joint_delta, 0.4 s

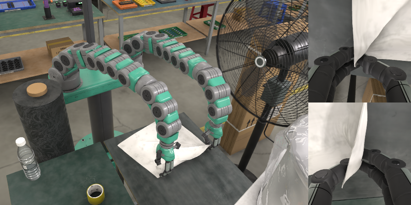R joints -28 24 9 6 164 -25 -173, 831 -61 27, 16 -15 -98, 98 13 14, 0, tips 0 -5 146, 12 4 147, -12 3 148. L joints 22 26 -14 2 6 31 12, 822 226 28, 0 -1 -100, -99 -10 0, 0, tips 0 2 145, 12 -4 147, -12 -5 147. Camera 1355 -520 989, -62 46 -63, 55 83 6

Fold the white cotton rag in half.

R501494500504495500502500t500516492i500487494m500485493 L504490496511512493500500t500486493i500512494m500514493
